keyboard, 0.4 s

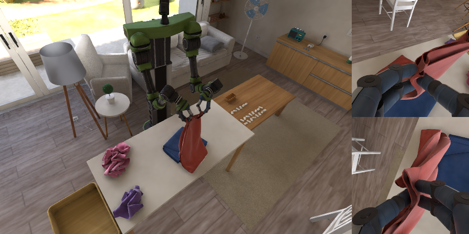R 133 945 822, 39 89 -25, -83 46 31, 0, tips 0 -2 144, 12 14 145, -12 14 146. L 247 969 916, -14 61 -78, -96 -27 -4, 0, tips 0 16 143, 12 0 145, -12 2 145. Base. Camera 2140, 4 75 66, 100 -5 0

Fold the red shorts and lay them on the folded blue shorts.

R> a16 f13 w21 i1 j1 L> a17 f12 w20
